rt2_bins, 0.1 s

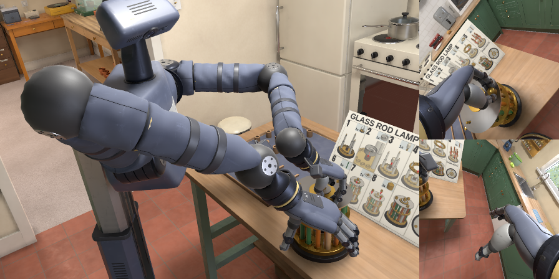R 414 -372 340, 0 0 -100, 100 0 0, 96, tips 15 -12 123, 21 106 124, 4 106 125, -13 107 122, -28 104 102. L 513 -84 204, 0 0 -100, -97 -24 0, 13, tips 16 -31 124, 24 -59 125, 6 -59 125, -10 -43 56, -22 -42 51. Base. Camera 287 -917 892, -8 87 -49, 99 3 -11

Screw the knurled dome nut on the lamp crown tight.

0 128 128 128 128 128 128 0 128 128 128 128 128 128 128 128 128 128 128 128 128 128 128 128 128 128 128 128 118 255 128 128 128 128 128 128 128 128 128 128 128 128 128 128 128 128 128 128
